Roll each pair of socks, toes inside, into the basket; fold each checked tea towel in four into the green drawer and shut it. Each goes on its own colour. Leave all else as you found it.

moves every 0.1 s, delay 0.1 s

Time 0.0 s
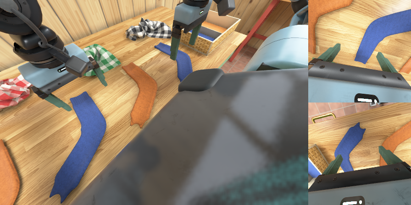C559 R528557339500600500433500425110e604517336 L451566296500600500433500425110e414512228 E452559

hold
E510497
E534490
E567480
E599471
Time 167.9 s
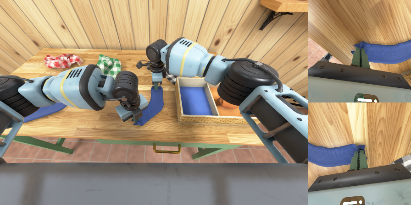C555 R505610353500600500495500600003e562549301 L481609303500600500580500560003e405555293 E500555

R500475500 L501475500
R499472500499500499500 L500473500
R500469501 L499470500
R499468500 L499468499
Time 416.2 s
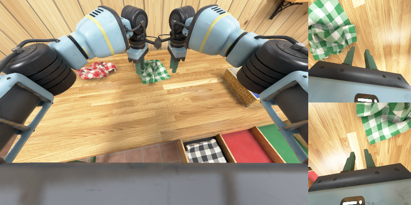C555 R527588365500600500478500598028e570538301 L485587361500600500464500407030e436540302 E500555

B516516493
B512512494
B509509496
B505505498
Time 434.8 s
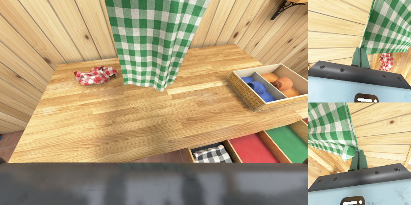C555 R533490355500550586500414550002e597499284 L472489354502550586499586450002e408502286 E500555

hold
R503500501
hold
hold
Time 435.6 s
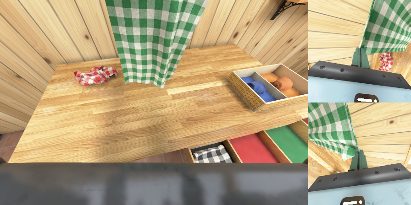C555 R533490355500550586500414550002e597499284 L472489354502550586499586450002e409502286 E500555

hold
hold
hold
hold
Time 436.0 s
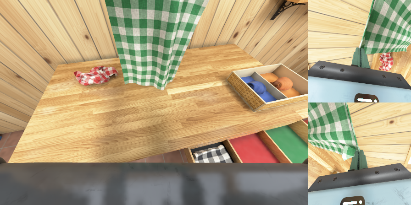C555 R533490355500550586500414550002e597499284 L472489354502550586499586450002e409502286 E500555

hold
hold
hold
hold
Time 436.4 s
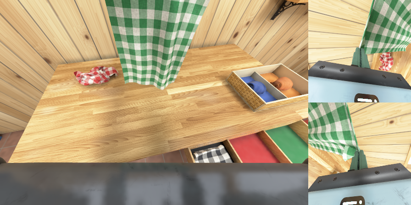C555 R533490355500550586500414550002e597499284 L472489354502550586499586450002e409502286 E500555

hold
hold
hold
hold
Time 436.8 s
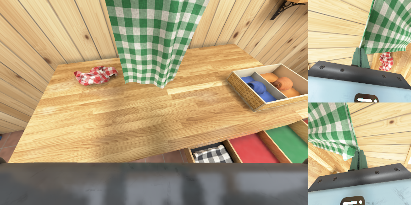C555 R533490355500550586500414550002e597499284 L472489354502550586499586450002e409502286 E500555

hold
hold
hold
hold
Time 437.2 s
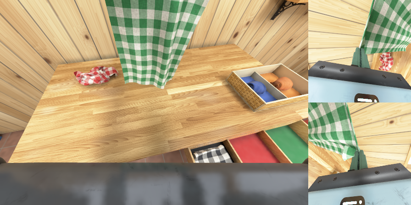C555 R533490355500550586500414550002e597499284 L472489354502550586499586450002e409502286 E500555

hold
hold
hold
hold
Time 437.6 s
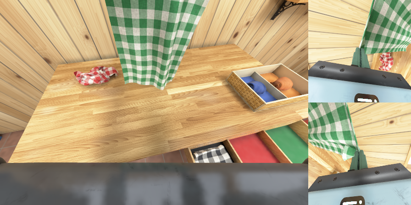C555 R533490355500550586500414550002e597499284 L472489354502550586499586450002e409502286 E500555

hold
hold
hold
hold
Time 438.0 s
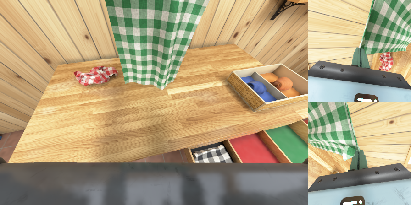C555 R533490355500550586500414550002e597499284 L472489354502550586499586450002e409502286 E500555

hold
hold
hold
hold
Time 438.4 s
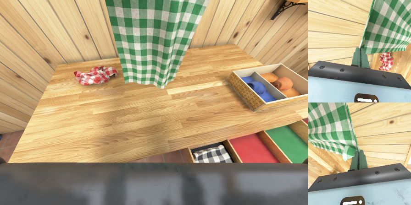C555 R533490355500550586500414550002e597499284 L472489354502550586499586450002e409502286 E500555

hold
hold
hold
hold
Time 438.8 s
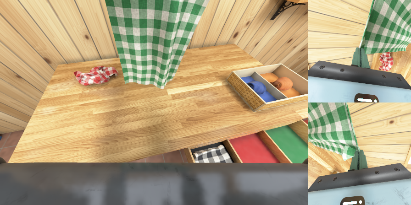C555 R533490355500550586500414550002e597499284 L472489354502550586499586450002e409502286 E500555

hold
hold
hold
hold
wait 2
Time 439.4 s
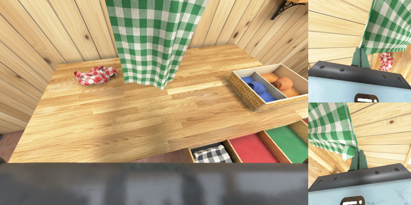C555 R533490355500550586500414550002e597499284 L472489354502550586499586450002e409502286 E500555

hold
hold
hold
R498515501500501505500
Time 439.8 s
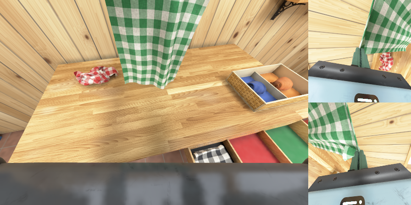C555 R533490355500550586500414550002e597499284 L472489354502550586499586450002e409502286 E500555

R493529501500501511500
R492534502500501513500
R491532502500500514500
R488533502500500514500
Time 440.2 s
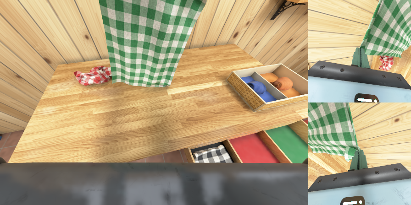C555 R530501355493549587514415550002e600505286 L471489354501550586500586450002e408502286 E500555

R485534502500500514500
R483534501500500514500e504522506
R482533500500500515500e505522505
R482532500500500515500
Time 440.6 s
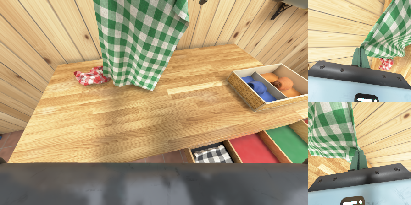C555 R523515355482547587532419550002e603515288 L471489354501550586500586450002e408502286 E500555

R480530499500500514500
R477529499500500514500
R475526499500500515500
R473524500500500515500
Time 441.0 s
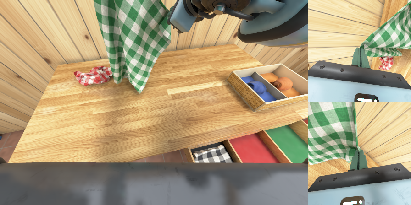C555 R514528355473541587549428550002e602526292 L471489354501550586500586450002e408502286 E500555

R471523500500500514500
R470523501500500514500
R472522500500500514500
R483514499500500509500
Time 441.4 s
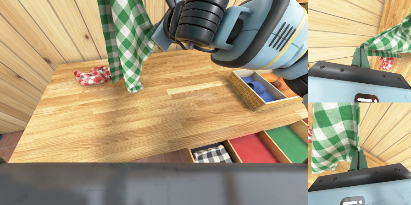C555 R501538355464534587563441550002e596537296 L471489354501551586500586449002e408502286 E500555

R495505500
hold
hold
hold
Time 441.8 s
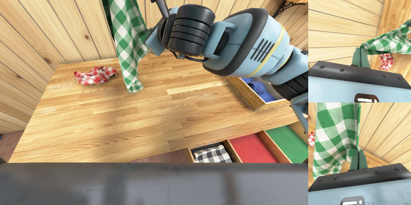C555 R498540355462532587567444550002e593542297 L471489354501551586500586449002e408502286 E500555

hold
hold
hold
hold
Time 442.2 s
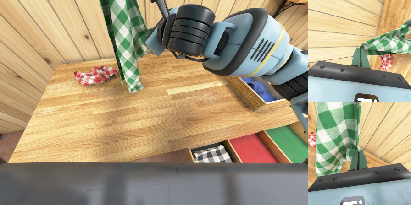C555 R498540355462532587567444550002e593542297 L471489354501551586500586449002e408502286 E500555

hold
hold
hold
hold
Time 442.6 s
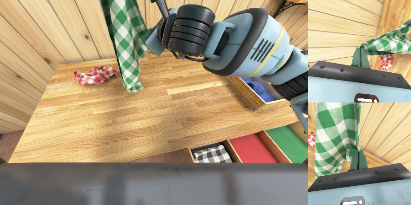C555 R498540355462532587567444550002e593542297 L471489354501551586500586449002e408502286 E500555

hold
hold
hold
hold
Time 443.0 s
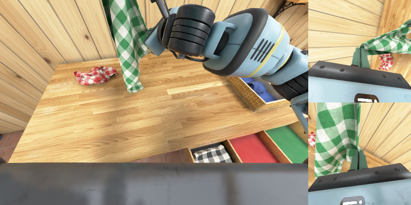C555 R498540355462532587567444550002e593542297 L471489354501551586500586449002e408502286 E500555

hold
hold
hold
hold
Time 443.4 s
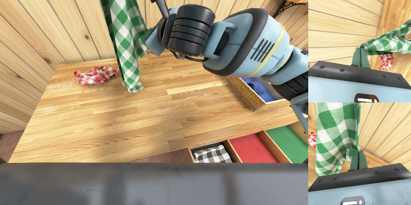C555 R498540355462532587567444550002e593542297 L471489354501551586500586449002e408502286 E500555

hold
hold
hold
hold
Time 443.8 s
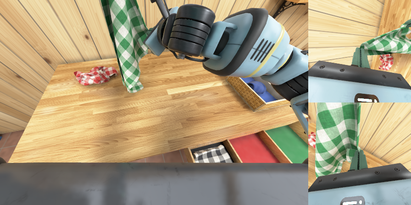C555 R498540355462532587567444550002e593542297 L471489354501551586500586449002e408502286 E500555

hold
hold
hold
hold
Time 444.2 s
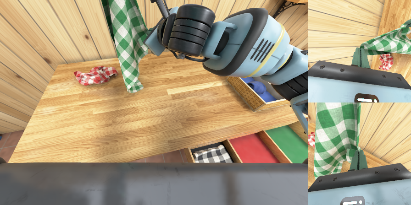C555 R498540355462532587567444550002e593542297 L471489354501551586500586449002e408502286 E500555

R500500500500500500500
hold
hold
hold
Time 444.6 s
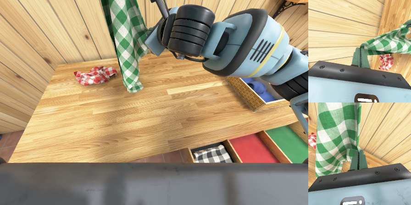C555 R498540355462531587567445549002e593542297 L471489354501550586500586450002e408502286 E500555

R501501500500500499514
R501501500500500499508
hold
hold
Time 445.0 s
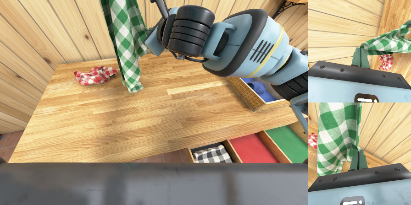C555 R498540355462531587567444549002e593542297 L471489354501550586500586450002e408502286 E500555

hold
hold
R501500501499500500509
hold
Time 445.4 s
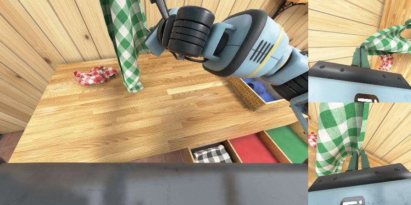C555 R498540355462532587567444550010e593542297 L471489354501550586500586450002e408502286 E500555

hold
hold
R501500499500500499509
R503500498
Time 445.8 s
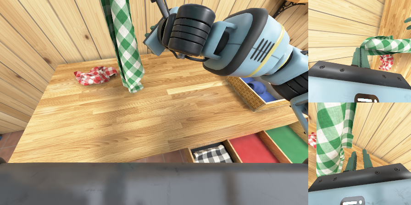C555 R498540355462532587567445550026e593542297 L471489354501550586500586450002e408502286 E500555

R506501496500500499509
R510500492
R512500487500500500509
R514501484499500501500
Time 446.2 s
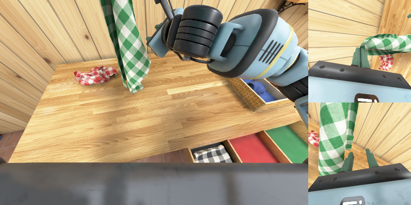C555 R501540352462533587566444550044e596542296 L471489354501550586500586450002e408502286 E500555

R513504483498499503500
R512509487496497507500
R510513492493495511500
R509516495492494513500
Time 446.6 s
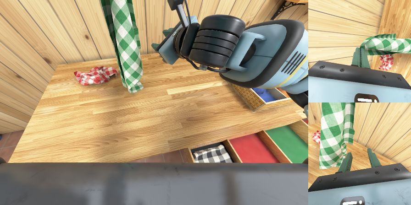C555 R507543346457533584568451554046e603545292 L471489354501550586500586450002e408502286 E500555

R507518496492493513500e522518484
R506518498493493513500e521516484
R506518499492494513500
R507518499492494513500
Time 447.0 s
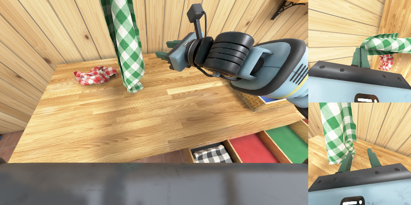C555 R510550344443533575570472566046e612552286 L471489354501550586500586450002e408502286 E500555

R507517498492493513500
R507518497492493513500
R506516496493494513500
R503510497496496508500
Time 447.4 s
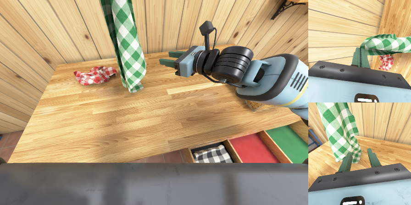C555 R513558343430529565566495575046e620559278 L471489354501550586500586450002e408502286 E500555

R501504499498499503500
hold
R500500500500500500500
hold
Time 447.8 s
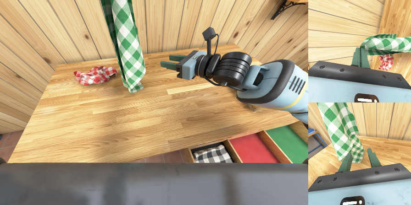C555 R513559343427527563565500576046e622561276 L471489354501550586500586450002e408502286 E500555

hold
hold
hold
hold
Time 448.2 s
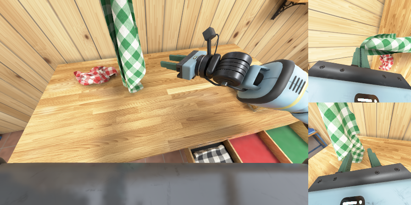C555 R513559343427527563565500576046e622561276 L471489354501550586500586450002e408502286 E500555

hold
hold
hold
hold
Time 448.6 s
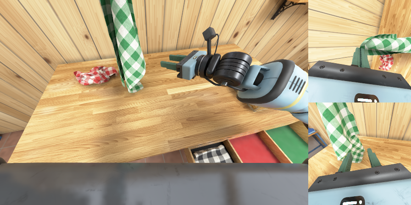C555 R513559343427527563565500576046e622561276 L471489354501550586500586450002e408502286 E500555

hold
hold
hold
hold
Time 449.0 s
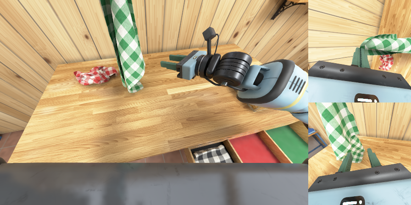C555 R513559343427527563565500576046e622561276 L471489354501550586500586450002e408502286 E500555

hold
hold
hold
hold
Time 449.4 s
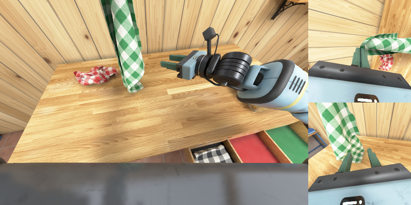C555 R513559343427527563565500576046e622561276 L471489354501550586500586450002e408502286 E500555

hold
hold
hold
hold
hold
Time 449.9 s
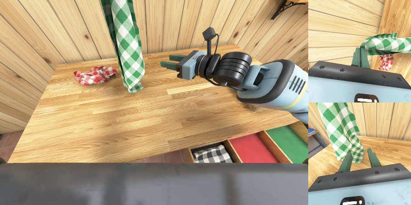C555 R513559343427527563565500576046e622561276 L471489354501550586500586450002e408502286 E500555

hold
hold
hold
hold
